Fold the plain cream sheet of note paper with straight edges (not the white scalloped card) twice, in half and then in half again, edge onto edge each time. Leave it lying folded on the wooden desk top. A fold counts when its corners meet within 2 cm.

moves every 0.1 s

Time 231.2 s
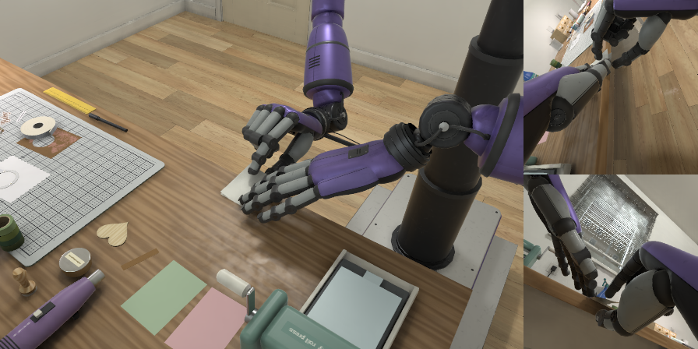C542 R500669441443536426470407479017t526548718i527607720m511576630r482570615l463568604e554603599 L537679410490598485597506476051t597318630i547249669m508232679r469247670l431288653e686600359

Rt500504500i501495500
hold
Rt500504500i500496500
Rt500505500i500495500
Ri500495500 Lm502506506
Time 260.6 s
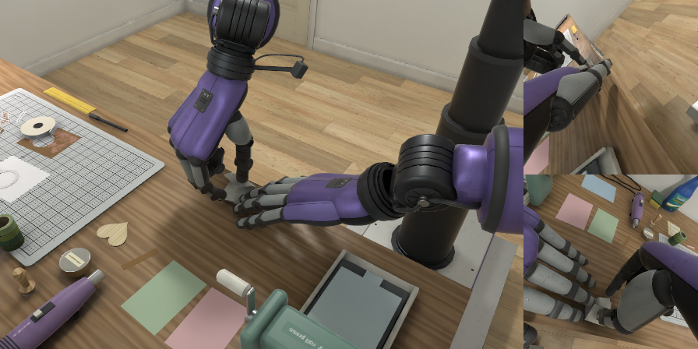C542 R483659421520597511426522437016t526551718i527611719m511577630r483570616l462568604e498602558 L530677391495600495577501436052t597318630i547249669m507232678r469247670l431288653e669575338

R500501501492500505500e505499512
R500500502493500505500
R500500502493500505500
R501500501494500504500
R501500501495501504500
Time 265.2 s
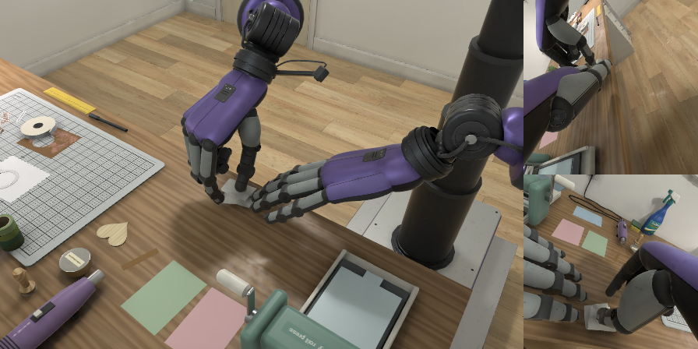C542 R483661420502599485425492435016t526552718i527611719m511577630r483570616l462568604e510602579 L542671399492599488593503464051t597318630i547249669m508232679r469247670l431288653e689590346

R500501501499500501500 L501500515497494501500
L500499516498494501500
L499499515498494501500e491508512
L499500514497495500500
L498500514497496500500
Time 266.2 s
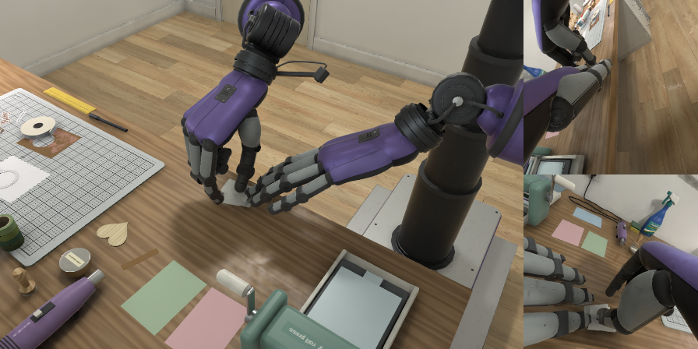C542 R483662420502599484425491435016t526551718i527611719m511577630r483570616l462568604e510602579 L541671409492598482598505481051t597318630i547249669m508232679r469247670l431288653e688600359

hold
L501499501
hold
L501499500
L501499500
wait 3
L500501502
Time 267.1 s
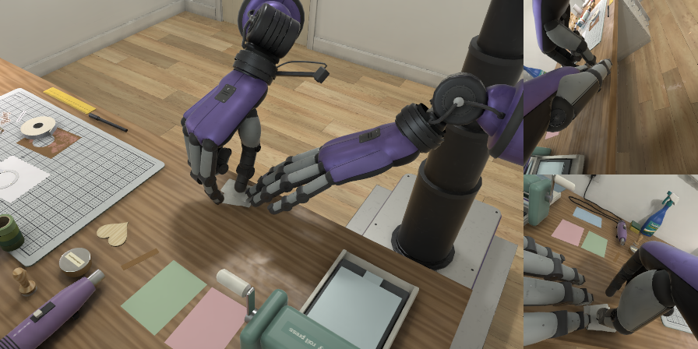C542 R483662420502599484425491435016t526551718i527611719m511577630r483570616l462568604e510602579 L541670409492598483598504480051t597318630i547249669m508232679r469247670l431288653e688600359

L499502502499499499500
R501500502 L500503503
L500503503499500500500
Rt500499501 L500504503499500500500
L499504503499500500500
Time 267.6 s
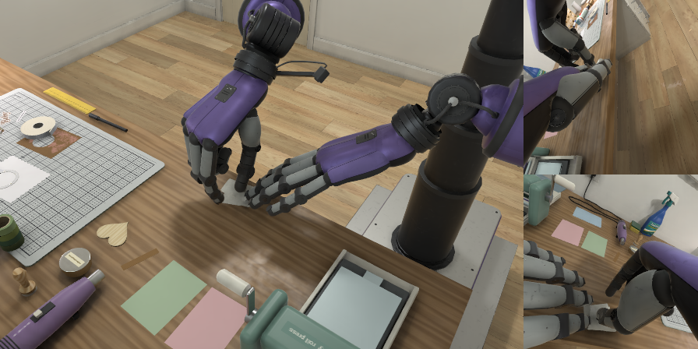C542 R483662420502599484425491435016t526551718i527611719m511577630r483570616l462568604e510602580 L541672410493598481598503481051t597318630i547249669m508232679r469247670l431288653e687601360

L498503504499500500500
L498502504
Rt500499500 L498501504
L497501504
Rt500499499 L496502505
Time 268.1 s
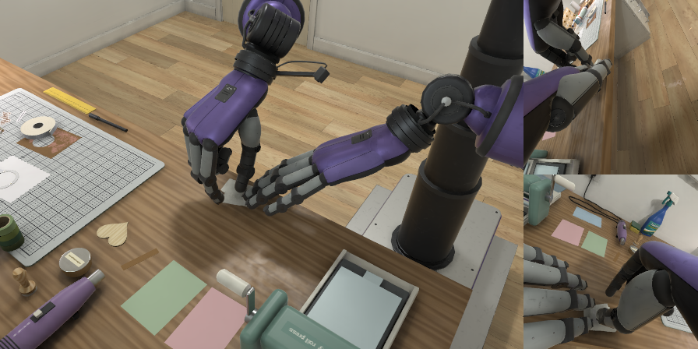C542 R483662420501599484425491435017t526551718i527611719m511577630r483570616l462568604e510602579 L539674411493598481598503481051t597318630i547249669m508232679r469247670l431288653e685602362

L496501506
L496501505
L497501504
L498502502
Rt500501500 L499502502
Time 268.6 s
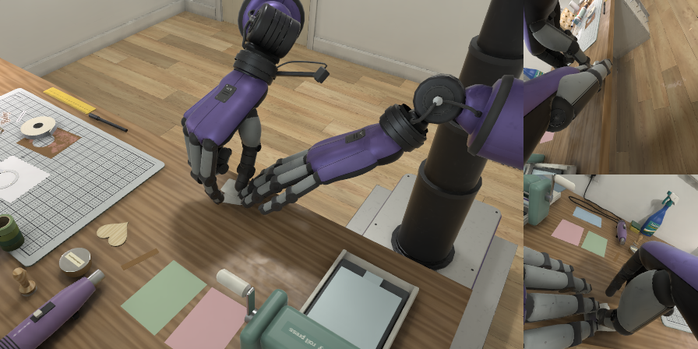C542 R483662420501599484425491435017t526550717i527611719m511577630r483570616l462568604e510602579 L537675413494598480598503481051t597318630i547249669m508232679r469247670l431288653e682603364

L500503501
L500504502
L500504501
Rt500500501 L501503501i500500501
hold
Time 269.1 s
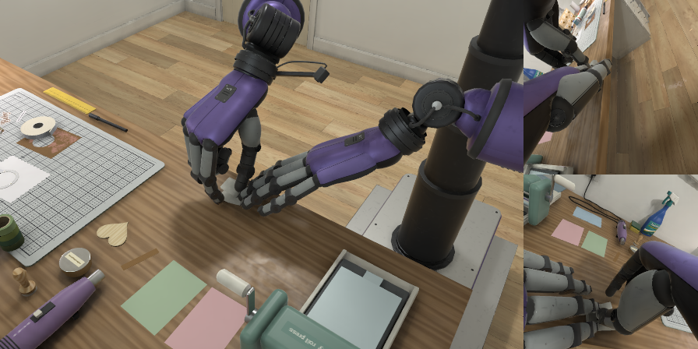C542 R483662420501599484425491435016t526551717i527611719m511577630r483570616l462568604e510602580 L537677413493598481598504481052t597318630i547248669m507232679r469247670l431288653e683603365

L501501500
Rt501500500
Li500501501m500499500
hold
Rt500499500 Lm501500500
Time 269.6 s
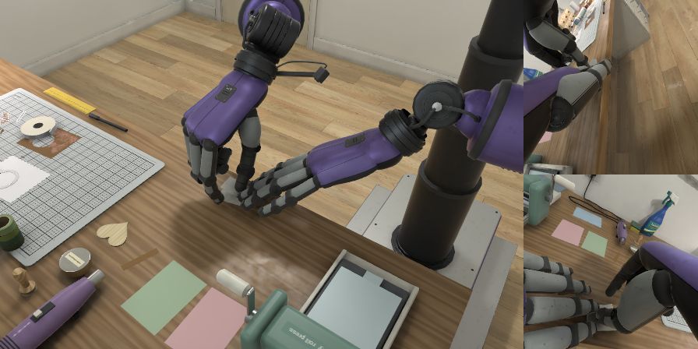C542 R483662420502599484425491435016t527551718i527611719m511577630r483570616l462568604e510602580 L537677413493598481598504481052t597318630i547249669m507231678r469247670l431288653e683603365

Lm501500499
hold
L501501501m500500499
hold
Rt500500499 L501502501
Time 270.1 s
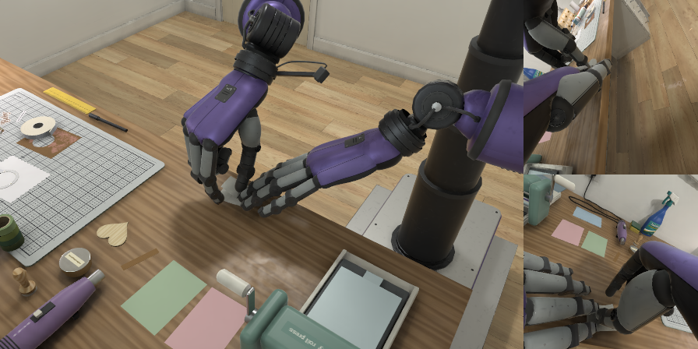C542 R483662420502599484425491435017t526551718i527611719m511577630r483570616l462568604e510602580 L537677413493598481598504481052t597318630i547249669m508231677r469247670l431288653e683603365

hold
L501502501i500501501m500501501
hold
Rt500501500
hold
L501501501m500500501
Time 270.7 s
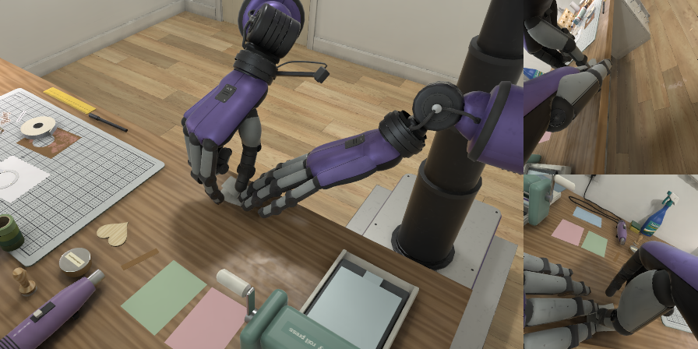C542 R483662420501599484425491435017t527551717i527611719m511577630r483570616l462568604e510602580 L537678413492598481598504481052t597318630i547249669m508232678r469247670l431288653e684604365

hold
Rt500501501 L501501501
Lm501501501
hold
hold
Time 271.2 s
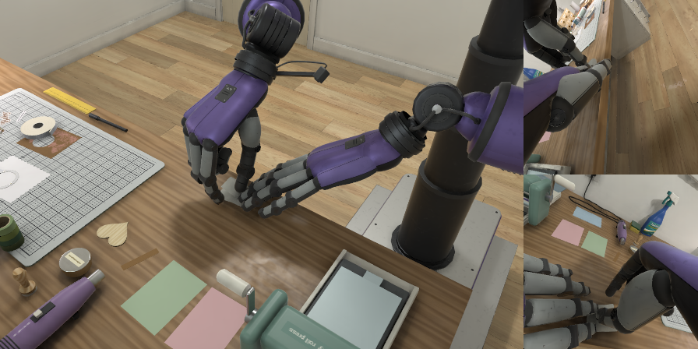C542 R483662420502599484425491435016t526552718i527611719m511577630r483570616l462568604e510602580 L537678413492598481598504481052t597318630i547249669m508232678r469247670l431288653e684604365

R499491501
R498483502e488499488 Lm500501501
R496484502
R496491503t499499499
R495495503501498500500t500499499 Li501502501
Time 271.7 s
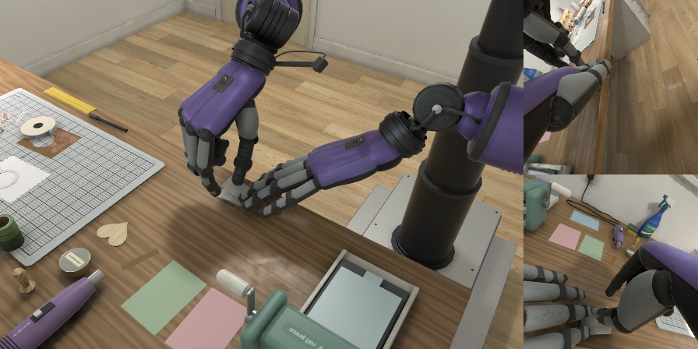C542 R482656421501599484425490435016t526552718i527611719m511577630r483570616l462568604e507600580 L537678413492598481598504481052t597318630i547249669m508232678r469247670l431288653e684604365

R494495504501497500500
R493496504501496500500
R493497504501495500500
R491497505502493501500
R491496506502491501500 Li500500501
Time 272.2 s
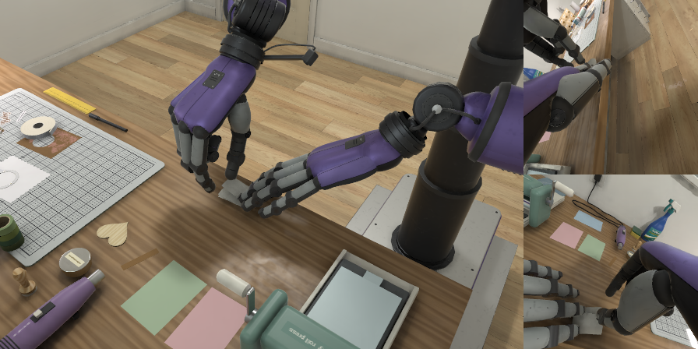C542 R478655422502599487431492428017t526551717i527611719m511577630r483570616l462568604e500594582 L537678413492598481598504481051t597318630i547250669m508232679r469247670l431288653e684604365

R490496507502489500500
R490496507502488500500
R489497507502487500500
R489497507502486500500 Li499500501
R488498507502485500500 Lm501500501
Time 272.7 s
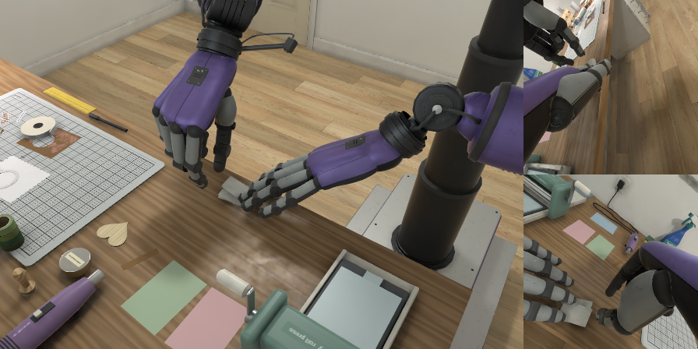C542 R472654426503600493450496414017t526551717i527611719m511577630r483570616l462568604e484580585 L537678413492598481598504481052t597318630i547249669m507232679r469247670l431288653e684604365

R488497507502484501500
R488497507501484501500
R488497508501484501500
R487497508501484500500 Li499501501m501501500
R487498507501484500500
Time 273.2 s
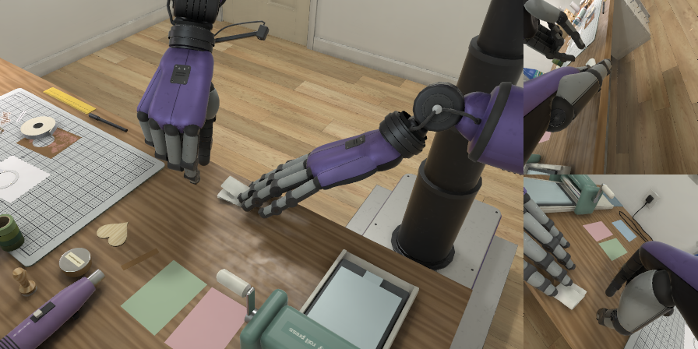C542 R466653429501600500480500402017t526551717i527611719m511577630r483570616l462568604e469562585 L537678413492598481598504481052t597318630i547249670m507231679r469247670l431288653e684604365

R487498506500485501500 Li499501500
R489498507500486501500
R489498507499487501500
R489498506499487501500 Li500501501
R489499505499488501500
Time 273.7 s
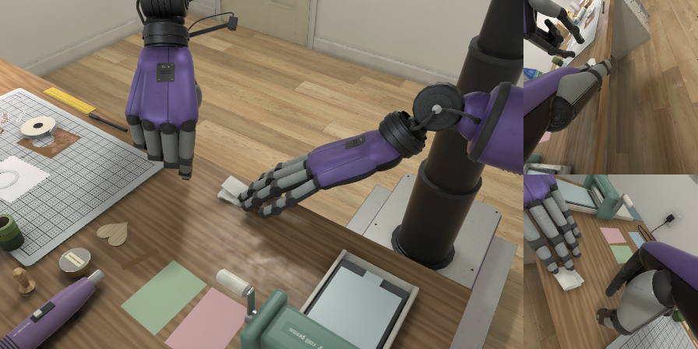C542 R459653432498600501508501400017t526551717i527611719m511577630r483570616l462568604e461551584 L537678413492598481598504481052t597318630i546249669m508232678r469247670l431288653e684604365

R489499505498488501500
R490500506498488502500
R490501506498488502500
R489501505499488502500 Li500501501
R489501504499487502500
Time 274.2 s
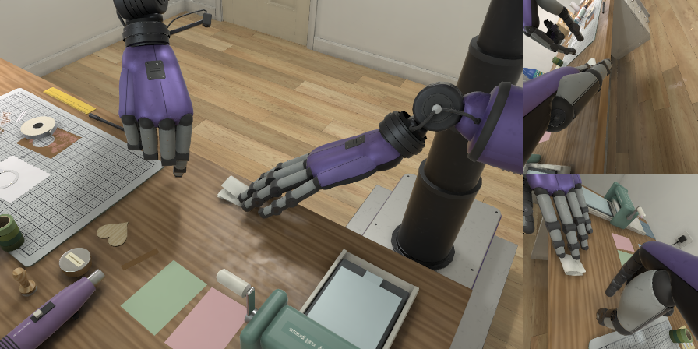C542 R453653434494600497532499405017t526551717i527611719m511577630r483570616l462568604e459547583 L537678413492598481598504481052t597318630i547249669m508232678r469247670l431288653e684604365

R489501504499488502500 Lm500501501
R490501504498488502500
R490500504498489502500
R489501503498489503500
R489501503498489503500
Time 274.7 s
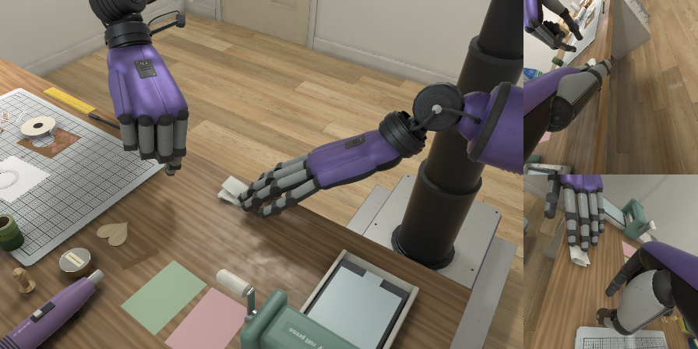C542 R447653435491599491554497416017t526551717i527611719m511577630r483570616l462568604e459548581 L537678413492598481598504481051t597318630i547249669m508232678r469247670l431288653e684604365

R490501502498489502500
R490502502498489502500
R490502502498490502500 Lm500500501
R490502502498490503500 Li501500501
R490501502498490503500
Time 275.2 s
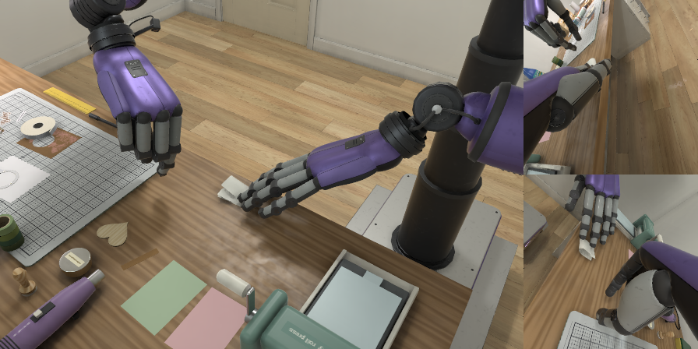C542 R441654435489598482571495430017t526551717i527611719m511577630r483570616l462568604e459552578 L537678413492598481598504481052t597318630i547249669m508231678r469247670l431288653e684604365

R491501502498491502500
R492501502498491502500e498513477
R492502502499491502500 Li500501501
R492502501499492502500
R493502500498493502500
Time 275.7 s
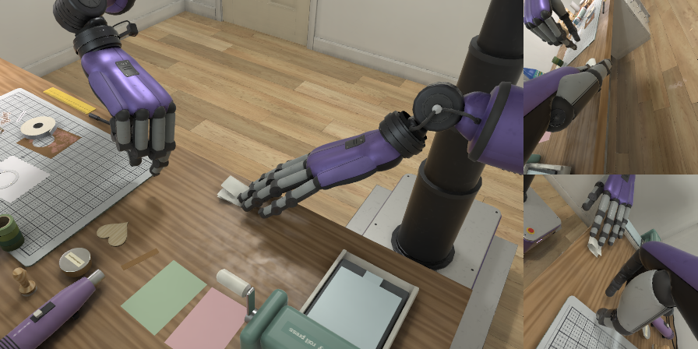C542 R436655434490596475583494444017t526551717i527611719m511577630r483570616l462568604e459554574 L537678413492598481598504481052t597318630i547249670m508231679r469247670l431288653e684604365

R494502501498493502500
R494502502498494502500
R495501501498494502500
hold
hold
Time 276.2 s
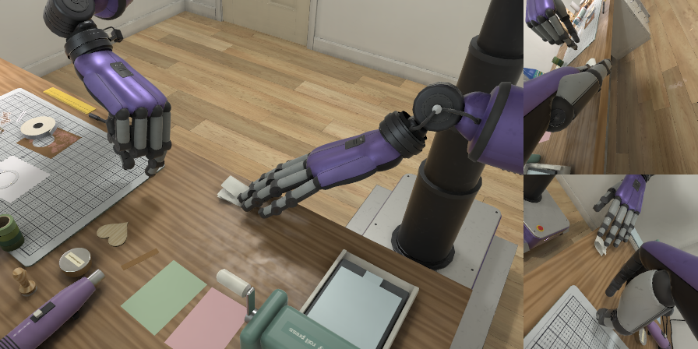C542 R434656434491595470589494454017t526551717i527611719m511577630r483570616l462568604e459557571 L537678413492598481598504481052t597318630i547249670m508231679r469247670l431288653e684604365

Lm501501501
hold
hold
Lm500501500
Rt507503501i499506501m500500502 Li500501500
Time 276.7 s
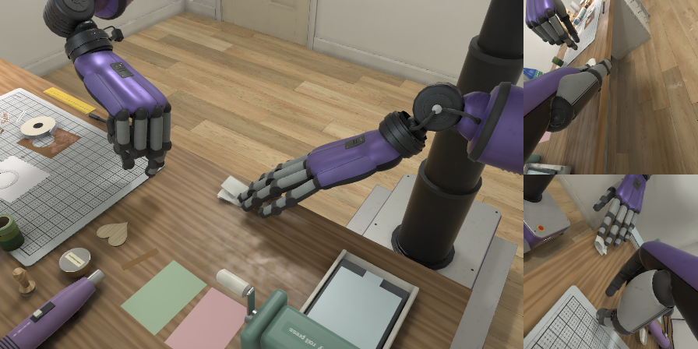C542 R434656434490595471589495454017t527551717i527611719m511577630r483570616l462568604e459557571 L537678413492598481598504481051t597318630i547249670m508232678r469247670l431288653e684604365

Rt548525495i499535502m499504530r500499509l501500502
Rt580557473i504592486m496547577r497516560l500500524
Rt578585445i512613464m493637576r490590593l486540571
Rt533595427i514585460m498682512r488663555l467611564
Rt490577436i514541472m502635468r491655495l464635519
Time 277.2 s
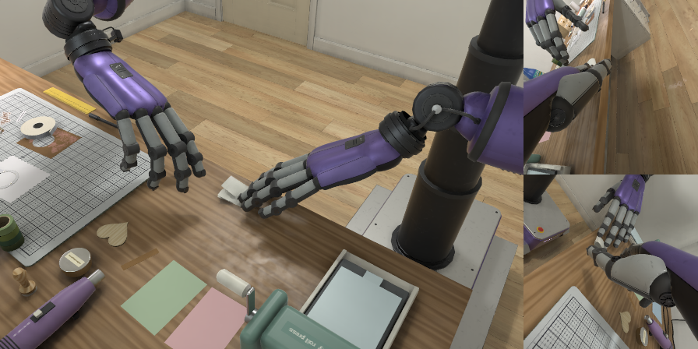C542 R434656434492595471589494454057t621654651i539735685m505740703r471698708l439644684e459557570 L537678413492598481598504481051t597318630i547249669m508232678r469247670l431288653e684604365

Rt481541466i509516486m503555465l479597477
R499499502t484515490i506513487m501512487l496540473 Li500500501
Rt492503500r499512489l503514487
R501502501t494502500m500503497r499508491l502507493 Li500501502
R502505500500500501500 L500500500m501500501
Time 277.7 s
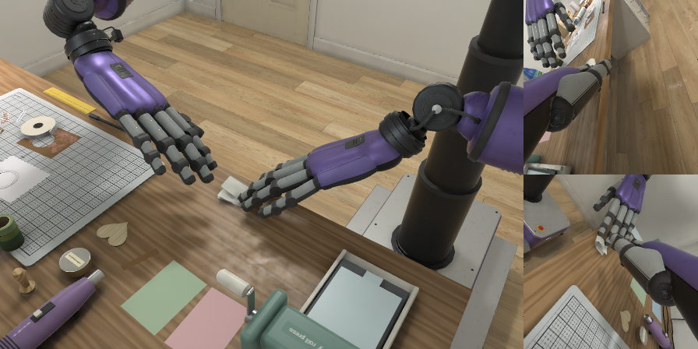C542 R434657434490595471589495454052t597682630i547751669m507769678r469752672l430715650e459557570 L537678413492598481598504481052t597318630i547249669m507232678r469247670l431288653e684604365

R504508500r500501498 L500501500
R504509500
R504510500
R504511500 L501500501m500501501
R505513500 Li499501501
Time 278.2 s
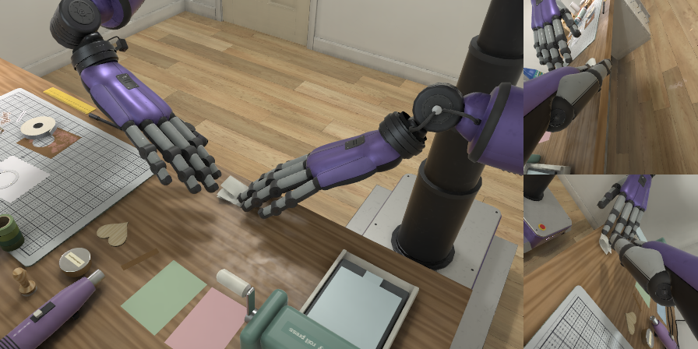C542 R435663433490595471589495454052t597682630i547751669m507769678r469753670l430715649e460560569 L537678413492598481598504481052t597318630i547249669m508231678r469247670l431288653e684604365

R505514500500500501500
R504514500 Lm500501501
R503513501 L501501500
R503513501
R503513501 Li500501501
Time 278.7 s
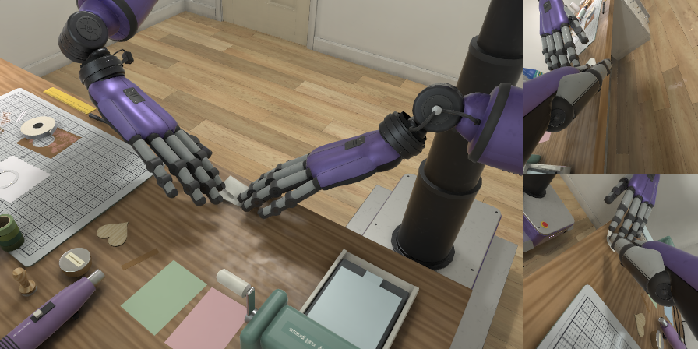C542 R437671433490595471589496454052t597682630i547751669m507769678r469753670l430715649e462564567 L537678413492598481598504481052t597318630i547249669m507232678r469247670l431288653e684603365

R503513501
R502511502e501510484
R502510503
R501509502
R501506501
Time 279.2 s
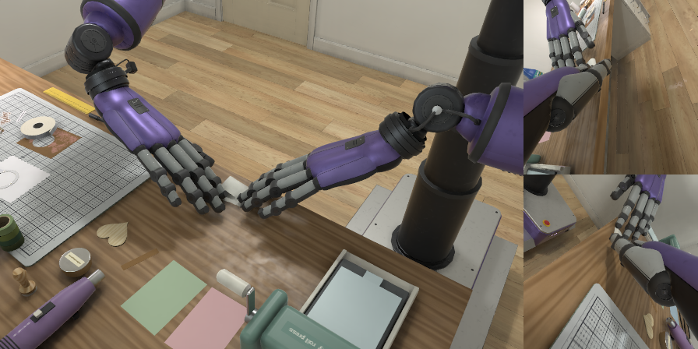C542 R438677433490595471589496454052t597682630i547751669m507769678r469753670l430715649e463566566 L537679413492598481598504481052t597318630i547249669m507232678r469247670l431288653e684604365

hold
hold
hold
hold
R501501501 Lm501501502
R501503502
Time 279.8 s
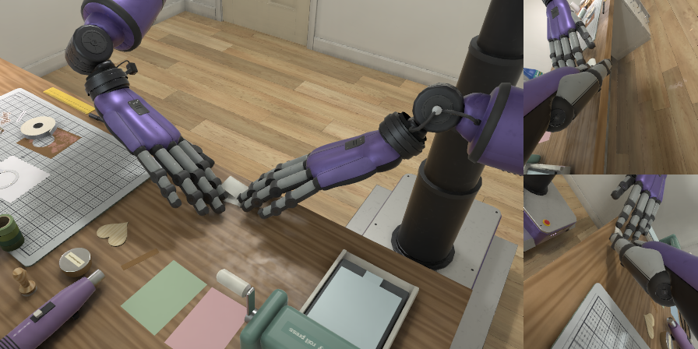C542 R438677433489595471589496454052t597682630i547751669m507769678r469753670l430715649e463567566 L537679413492598481598504481052t597318630i547249669m508231678r469247670l431288653e684604365

R501504502
R501504502
R501504501
Ri501499501 Lm500501501
hold
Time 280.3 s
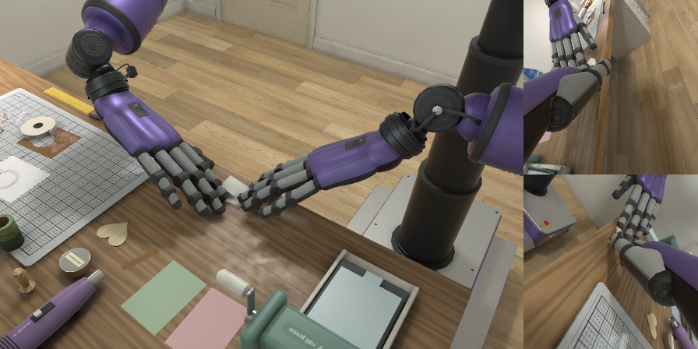C542 R438679433491595470589494454052t597682630i546752668m507769678r469753670l430715649e464568565 L537678413492598481598505481052t597318630i547249669m508231679r469247670l431288653e684604365

Ri502498502
R501501502
R501502502i502498503 Li500501502m500502500
hold
Ri502497504
R502502501 Li500501501
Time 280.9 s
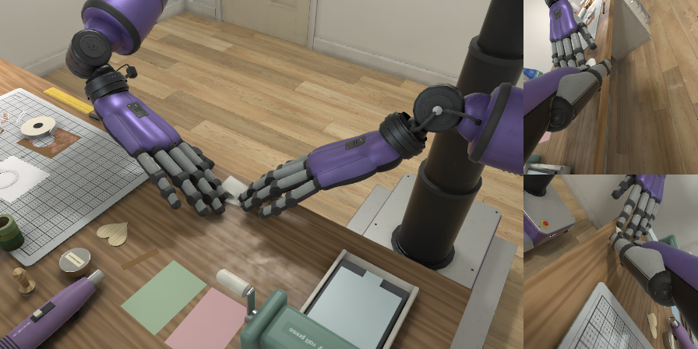C542 R438679433492595470589493454052t597682630i546752668m507769678r469753670l430715649e464568565 L537678413492598481598505481051t597318630i547249670m508233678r469247670l431288653e684604365

hold
R501503502i502497503 Lm500500501
hold
R501502503i502496504 Li500501500m501500501
R500502504 Lm501500501
